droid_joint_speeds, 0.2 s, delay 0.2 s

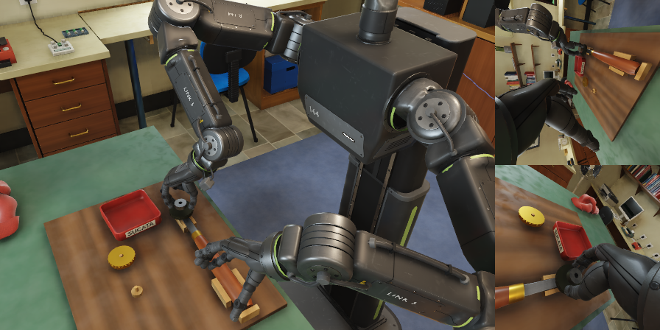R joints 111 16 -130 118 70 -81 149, 453 -99 60, -1 2 -100, 71 -70 -1, 32, tips 12 17 105, 20 62 106, 5 62 105, -8 33 55, -18 33 50. L joints 38 62 -28 116 90 -60 -71, 515 220 178, 64 -6 -76, 9 100 0, 81, tips 13 10 103, 18 -89 104, 3 -90 105, -11 -90 102, -24 -88 86. Torso joints 746. Base. Camera 684 566 723, -41 -67 -62, -86 51 1

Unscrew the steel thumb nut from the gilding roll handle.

[0.09, -0.28, -0.27, -0.49, 0.95, 0.08, 0.42, 0.60, 0.000, 0.000, 0.000, 0.000, 0.000, 0.000, 0.000, 0.000, 0.000, 0.000, 0.000, 0.000, 0.000, 0.000, 0.000, 0.00, 0.00, 0.00, 0.01, 0.00, 0.00, 0.00, 0.00, 0.000, 0.000, 0.000, 0.000, 0.000, 0.000, 0.000, 0.000, 0.000, 0.000, 0.000, 0.000, 0.000, 0.000, 0.000, 0.001, 0.000, 0.000, 0.00]
